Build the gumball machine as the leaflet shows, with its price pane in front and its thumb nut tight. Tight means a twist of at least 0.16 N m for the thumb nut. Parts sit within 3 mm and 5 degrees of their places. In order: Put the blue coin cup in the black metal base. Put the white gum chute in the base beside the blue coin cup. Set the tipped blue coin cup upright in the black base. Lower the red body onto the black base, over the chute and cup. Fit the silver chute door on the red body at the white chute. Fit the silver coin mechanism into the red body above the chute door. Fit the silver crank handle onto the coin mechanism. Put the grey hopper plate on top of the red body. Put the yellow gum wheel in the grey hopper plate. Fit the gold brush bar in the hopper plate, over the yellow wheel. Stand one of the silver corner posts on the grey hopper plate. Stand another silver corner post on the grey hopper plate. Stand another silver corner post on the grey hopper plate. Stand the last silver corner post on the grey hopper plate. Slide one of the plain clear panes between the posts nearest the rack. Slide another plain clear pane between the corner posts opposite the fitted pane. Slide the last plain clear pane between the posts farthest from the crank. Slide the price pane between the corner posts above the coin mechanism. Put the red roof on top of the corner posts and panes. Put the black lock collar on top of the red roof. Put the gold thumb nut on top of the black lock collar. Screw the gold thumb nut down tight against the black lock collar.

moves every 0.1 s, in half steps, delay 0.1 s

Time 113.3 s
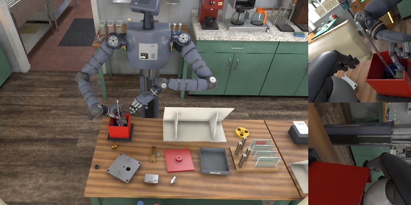C541 R444781542568573499500501600022t515528624i523566625m507566625r490540565l479539559e378732584 L476749528473596495584526547096t515512623i521394624m504394625r487393622l472396602e588720556

R499456498
R497438500
R490432503501504502500
R478436508503514503500
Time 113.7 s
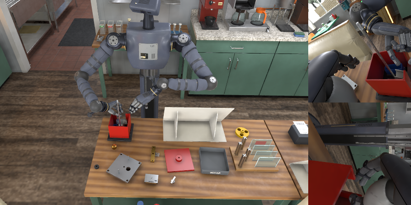C541 R444770542568574499501501600022t515528624i523566625m507566625r490540566l478539559e375728584 L476749528473596495584526547096t515512623i521394624m504394625r487393622l472396602e588720556

R465446510501522504500
R449454510501524504500e450454540
R446464510503520503500
R455476508501514502500
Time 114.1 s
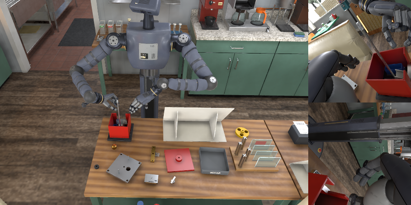C541 R434759543564576489516500599022t515528624i523566625m507566625r490540566l478539559e365719592 L476749528473596495584526547096t515512623i521394624m504394625r487393622l472396602e588720556

R472488507501508502500
hold
R499500498
hold
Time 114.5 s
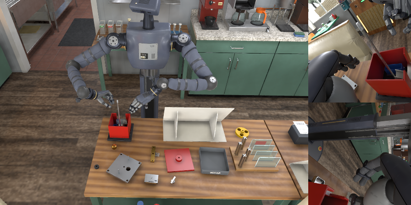C541 R429757544563577486522500598022t515528624i523566625m507566625r490540566l478539559e363717595 L476749528473596495584526547096t515512623i521394624m504394625r487393622l472396602e588720557

R500500500
R494498499500504500500t500490500i501509500m500509500 L502494499
R486494498503512503500t500482500i501518500m500518500 L507486497500498500500
R476488496504520505500t500475500i500525500m500525500 L515472493
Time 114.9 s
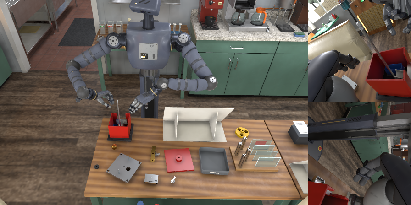C541 R428756544562577485524499597031t515524624i524570625m507570625r490540566l478539559e362715596 L476749527473596495584526548096t515512623i521394624m504394625r487393622l472396602e588719556

R467482493505528506500t500474500i500527500m500527500 L522458490499496498500
R461478493506534508500t500481500i499516500m500519500 L526452487499494498500
R461478493508536509500t500488500i500510500 L524448486499494498500
R461480493508534509500 L526448487499496498500
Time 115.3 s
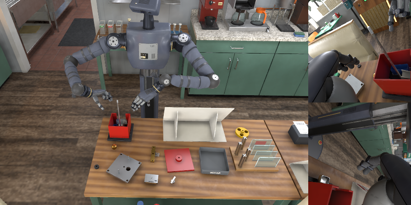C541 R420753542553581476545497589089t515495624i524598626m507599625r490540566l478539559e357707602 L481739525474596493582526550096t515512623i521394624m504394625r487393622l472396602e592713555

R460482491508534507500 L526448487499496498500
R460482491506536508500 L526448487499496498500
R461484490508536509500 L524446488499494498500
R461486490508534509500 L521452491
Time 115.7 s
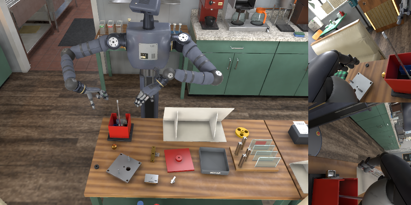C541 R411749540540586468568496573094t515492624i524601626m507601625r490540566l478539559e353697608 L487728522475596491581526553096t515512623i521394624m504394625r487393622l472396602e595706555

R460488491506534508500 L517464492500498500500
R463490492506534508500 L509478492500498500500
R464490490508534509500 Le503488497
R464488490508534509500
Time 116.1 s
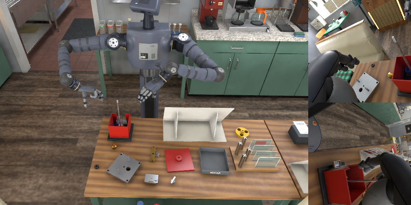C541 R402746537525590464585497553094t515492624i524601626m507601625r490540566l478539559e351686613 L490721520476596490580526555096t515512623i521394624m504394625r487393622l472396602e596702554

R463492492508534507500
R464494490508534504500
R464494488508536501500
R464494488510536500500
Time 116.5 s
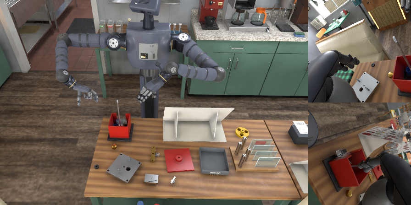C541 R393745535512593466596499529094t515492624i524601626m507601625r490540566l478539559e351676615 L490721520476597490580526555096t515512623i521394624m504394625r487393622l472396602e597702554

R464496488510534497500
R466496489510534497500
R466494489510534497500
R466494489510534497500
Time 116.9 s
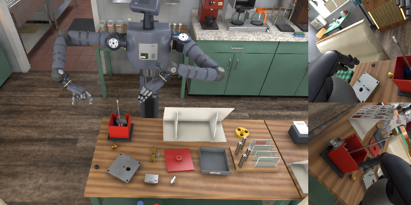C541 R385744533505596471600495502094t515492624i524601626m507601625r490540566l478539559e351671616 L489721520476597490580526555096t515512623i521394624m504394625r487393622l472396602e596702554

R463498489510536497500
R464498488510536497500
R466496486510534497500
R467496488510534497500
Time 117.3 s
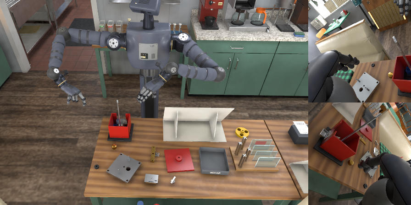C541 R377743530501598479596493474094t515492624i524601626m507601625r490540566l478539559e351668617 L489721520476597490580526555096t515512623i521394624m504394625r487393622l472396602e596702554

R464496488510534497500
R464498488510534497500
R463498486510534497500
R464498488510534497500
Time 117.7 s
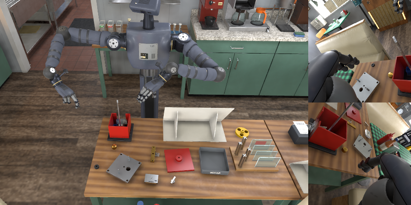C541 R369743528499599487586494449094t515492624i524601626m507601625r490540566l478539559e352667616 L489721520476597490580526555096t515512623i521394624m504394625r487393622l472396602e596702554

R466500486510536497500
R467500485512536498500
R466498483512534498500
R472498487509530498500
